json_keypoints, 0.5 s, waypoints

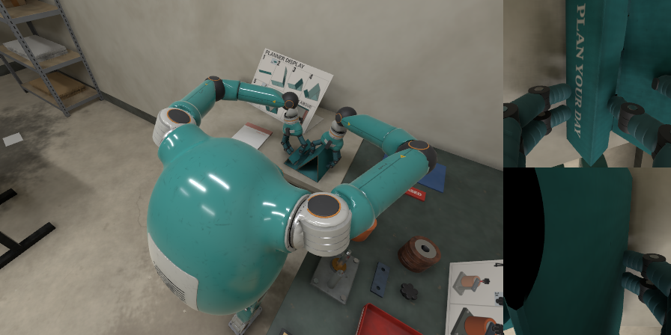R 507 -64 909, 0 14 -99, 1 -99 -14, 70, tips 0 -49 144, 12 39 146, -12 38 146. L 484 55 898, -1 -30 -95, 0 -95 30, 33, tips 0 28 146, 12 -23 147, -12 -23 147. Base. Camera -276 -271 1633, 55 41 -73, 63 -78 4
{"right": {"points": [506.2, -80.2, 1028.0, 506.0, -19.1, 915.3, 507.3, -108.2, 902.9], "thumb": [0.0, -48.8, 144.3], "index": [11.5, 38.5, 146.3], "middle": [-11.5, 38.2, 146.3]}, "left": {"points": [485.1, 91.6, 1012.7, 484.1, 29.7, 906.5, 484.2, 80.6, 890.3], "thumb": [0.0, 27.8, 146.5], "index": [11.5, -22.8, 146.7], "middle": [-11.5, -22.7, 146.5]}, "base": [0.0, 0.0, 0.000]}

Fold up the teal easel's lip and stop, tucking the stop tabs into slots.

{"right": {"points": [506.2, -75.8, 1009.2, 504.8, -24.1, 894.5, 505.9, -99.1, 885.6], "thumb": [0.0, -6.5, 134.6], "index": [11.5, 0.8, 136.4], "middle": [-11.5, 1.5, 136.5]}, "left": {"points": [487.5, 86.2, 1009.3, 485.9, 37.1, 898.2, 485.8, 73.2, 888.5], "thumb": [0.0, 20.9, 144.7], "index": [11.5, -23.2, 146.8], "middle": [-11.5, -22.5, 146.6]}, "base": [-0.2, 0.7, 0.000]}
